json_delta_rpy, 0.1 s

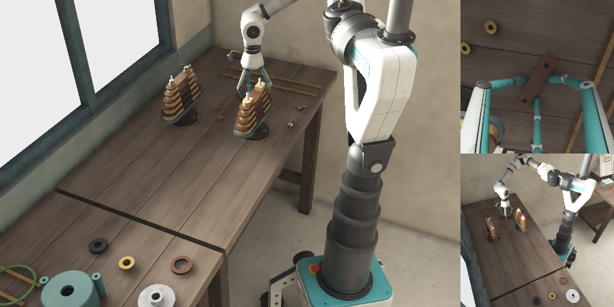R 210 -572 13, 0 0 -100, -84 -55 0, 57, tips 0 -35 199, 30 17 199, -30 18 200. Base. Camera 546 1008 1051, -12 -77 -63, -98 17 -3

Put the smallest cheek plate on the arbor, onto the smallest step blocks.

{}
